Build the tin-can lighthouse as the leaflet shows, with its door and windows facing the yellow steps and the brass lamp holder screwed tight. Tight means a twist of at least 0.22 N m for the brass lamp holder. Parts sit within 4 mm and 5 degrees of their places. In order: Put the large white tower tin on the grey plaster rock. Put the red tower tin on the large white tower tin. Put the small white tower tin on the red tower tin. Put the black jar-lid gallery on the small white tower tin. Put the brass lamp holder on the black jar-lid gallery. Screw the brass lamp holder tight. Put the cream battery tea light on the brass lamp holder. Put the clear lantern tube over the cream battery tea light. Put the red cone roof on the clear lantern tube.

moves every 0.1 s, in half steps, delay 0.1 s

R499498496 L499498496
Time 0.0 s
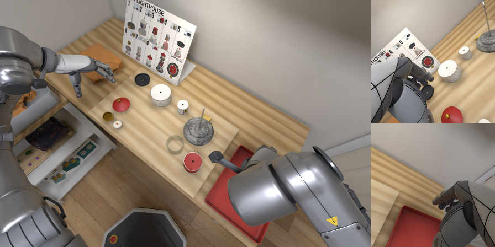C564 R551621277500600500577500564104t509490633i525612635m507613635r489613631e581577189 L427623347500600500423500436104t509510633i525388635m506387635r489387631e350631301

R499494496 L499494496
R500484498e498488502 L499484496e500486500
R500472498e500474502 L500470498e500470500
R499458496e500462502 L500458498e500460502
R499448496e498458502 L499448496e503454504
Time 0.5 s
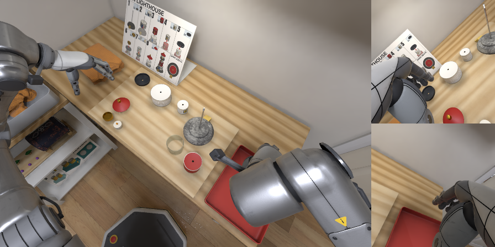C564 R551616277500600500577500564104t509490633i525612635m507613635r489613631e581572189 L427617348500600500423500436104t509510633i525388635m506387635r489387631e350625301

R499448496e498458502 L499448496e503454504
R499456496e498460502 L500454498e500456502
R500462498e500464502 L500460498e500460500
R500462498e501464504 L499460496e500460500
R499456496e500460502 L499456496e500458502
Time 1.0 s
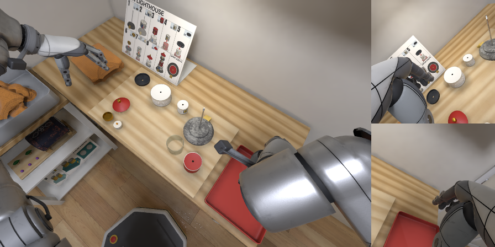C564 R551604277500600500577500564104t509490633i525612635m507613635r489613631e581561189 L427606347500600500423500436104t509510633i525388635m506387635r489387631e350614301

R499458496e500460502 L499458496e500460500
R499458496e500460502 L499456496e500458500
R500458498e500460502 L499456496e500456500
R502458498e500460502 L500458498e500458500
R499456496e500458502 L500456498e500456502
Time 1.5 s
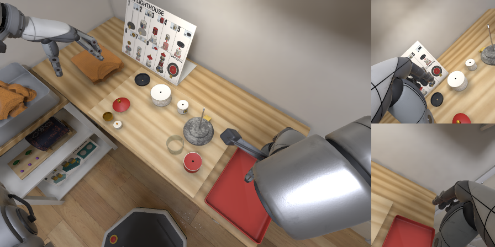C564 R551593277500600500577500564104t509490633i525612635m507613635r489613631e581550189 L427594347500600500423500436104t509510633i525388635m506387635r489387631e350602301

R499458496e500460502 L499458496e500458500
R499468496e501466504 L499466496e500464498
R499482496e501480504 L499480496e500480498
hold
hold
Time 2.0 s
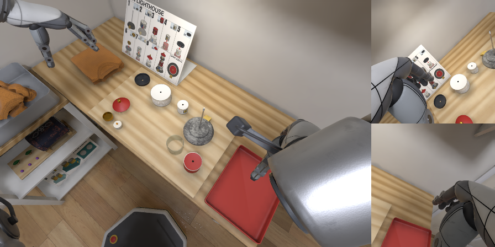C564 R551586277500600500577500564104t509490633i525612635m507613635r489613631e581542189 L427588347500600500424500436104t509510633i525388635m506387635r489387631e350595300

hold
hold
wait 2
Lr500509501
Lr499540495
Li501500500r500566467
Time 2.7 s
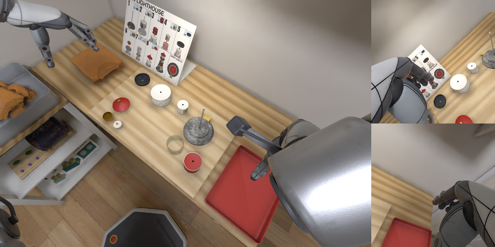C564 R551586277500600500577500564104t509490633i525612635m507613635r489613631e581542189 L427588347500600500423500436104t509510633i525388635m506387635r489393632e350595301

Lr500555446
Lr502526452
Lr501505475
Lr501500491
Lr500500495
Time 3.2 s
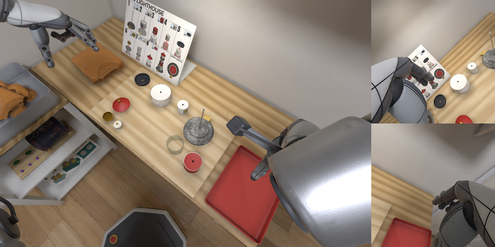C564 R551586277500600500577500564104t509490633i525612635m507613635r489613631e581542189 L427588347500600500423500436104t509510633i526388635m506387635r489457576e350595301

hold
Rr500491501
Rr499460495
Ri501500500r500434467
Rr500445446
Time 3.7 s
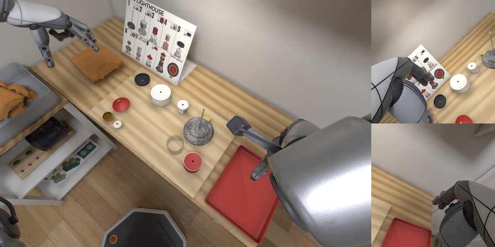C564 R551586277500600500577500564104t509490633i525612635m507613635r488585630e581542189 L427588347500600500423500436104t509510633i526388635m506387635r489457572e350595301

Rr502474452
Rr501497474
Rr501500491
Rr500500495
hold
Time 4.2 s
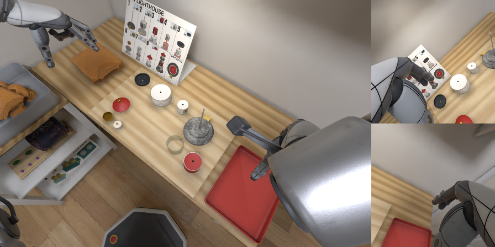C564 R551586277500600500577500564104t509490633i526612635m507613635r489543573e581542189 L427588347500600500423500436104t509510633i526388635m506387635r489457572e350595301

R495502495501500504500
R485508494502500512500
R475514492501500520500e508518499
R466518489502500530500e511522494
R456518486501502538500e515528492
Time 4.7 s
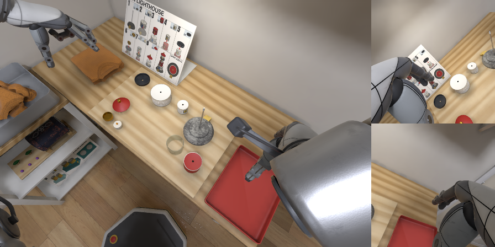C564 R546588276489599500576508564104t509490633i526612635m507613635r489543571e583545188 L427588348500600500423500436104t509510633i526388635m506387635r489457572e350595301

R445516484501504548500e517538492
R435512481502506556500e520544485
R430504478501508566500e521550481
R426490476499512575500e523558478
R428472476496516583500e525566474
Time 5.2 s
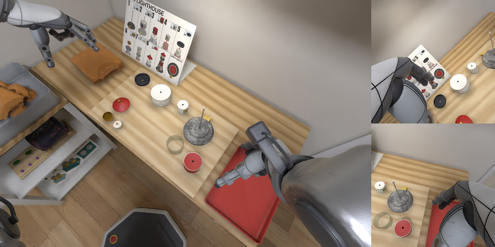C564 R528591272443582503567544560104t509490633i526612635m506613635r489543571e588557183 L427588348500600500423500436104t509510633i526388635m506387635r489457572e350595301

R434454475493520590500e524572470
R448434477490524596500e523572462
R469418482484528603500e520576459
R496402486479532610500e519584453
R529394494474534615500e515584449
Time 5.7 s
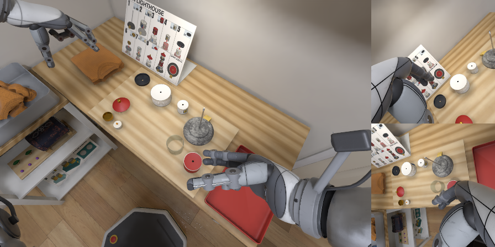C564 R513569268402503521511591540104t509490633i526612635m506613635r489543571e594574173 L427588347500600500423500436104t509510633i526388635m506387635r489457572e350595301

R564396499466536618500e510586446
R602406506459536623500e506592441
R635428509455534626500e500594441
R665458511452534628500e495592436
R689492509448532629500e490584433
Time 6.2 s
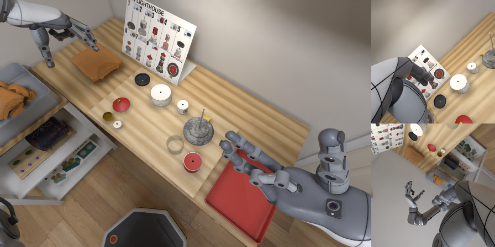C564 R539545272449436558432571518104t509490633i526612635m506613635r489543571e595595156 L427588347500600500423500436104t509510633i526388635m506387635r489457572e350596301

R701530504448530629500e486576429
R707564495447530627500e482572430
R706590483451530622500e480562428
R698608470454532616500e480548430
R681618454455534606500e480534434
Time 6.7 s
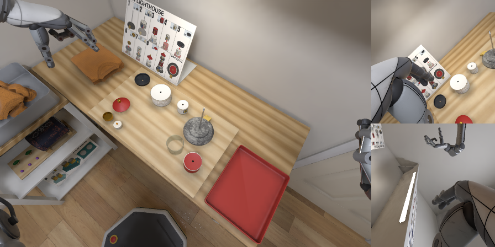C564 R596560272535467588407479529104t509490633i526612635m506613635r489543571e591609136 L427588347500600500423500436104t509510633i526388635m506387635r489457572e350596300

R663618438457534595500e481526440
R639610424460532585500e484514446
R613600415460528576500e487504449
R584588409461520568500e488500455
R556574409462514562500e490492461
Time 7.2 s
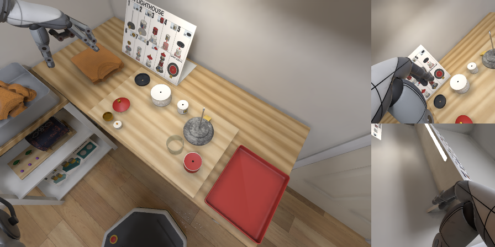C564 R635593254555539574456439565104t509490633i526612635m506613635r489543571e588609121 L427588347500600500423500436104t509510633i526388635m506387635r489457572e350596300

R528560411466508557500e490488461
R506546416469502553500e493482465
R487532425474496546500e493480469
R476522431478492542500e494480473
R469512438481488537500e495480477
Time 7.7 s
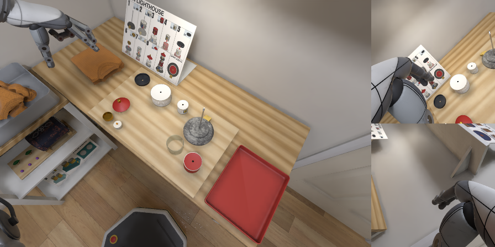C564 R637608232527578556486445582104t509490633i526612635m506613635r489543571e585606110 L427587347500600500423500436104t509510633i526388635m506387635r489457572e350595300

R466504446484488533500e495482479 L500500498
R465498454488488526500
R468494462491488522500
R473492469492488517500
R478494477496492513500
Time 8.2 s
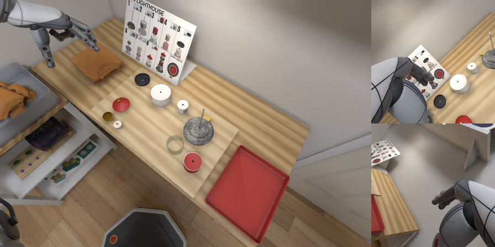C564 R627609219501587549490452587104t509490633i526612635m506613635r489543571e583602105 L427588347500600500423500436104t509510633i526388635m506387635r489457572e350595301

R488494484497496508500
hold
hold
R498498498500498500500
hold
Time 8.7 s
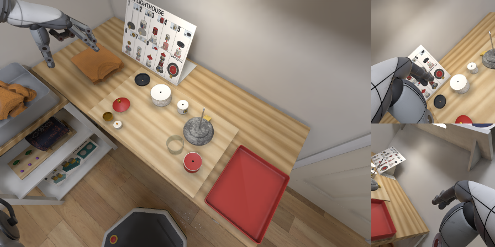C564 R625609216495588547490453588104t509490633i526612635m506613635r489543571e583601104 L427588347500600500423500436104t509510633i526388635m506387635r489457572e350595301

R498498498
hold
hold
R498498498
hold
R497498496
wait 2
